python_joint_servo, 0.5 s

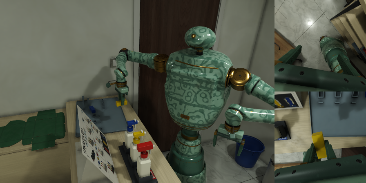R joints 77 96 -81 135 116 -100 98, 284 -397 1048, 0 -1 -100, -47 -88 1, 27. L joints 45 74 -60 143 103 -108 101, 270 282 991, 0 0 -100, 0 -100 0, 110. Torso joints 410. Base. Camera 1215 376 1694, -74 -52 -42, -58 82 1
right.servo_j([1.341, 1.668, -1.421, 2.352, 2.016, -1.743, 1.718])
right.gripper.move(0.027)
left.servo_j([0.780, 1.290, -1.054, 2.503, 1.791, -1.889, 1.761])
left.gripper.move(0.110)
torso.move(0.410)
base.move(0.000, 0.000, 0.000)

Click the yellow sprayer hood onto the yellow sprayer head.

right.servo_j([1.529, 1.210, -1.411, 2.220, 2.240, -2.014, 2.291])
right.gripper.move(0.000)
left.servo_j([0.776, 1.289, -1.054, 2.501, 1.785, -1.884, 1.757])
torso.move(0.411)
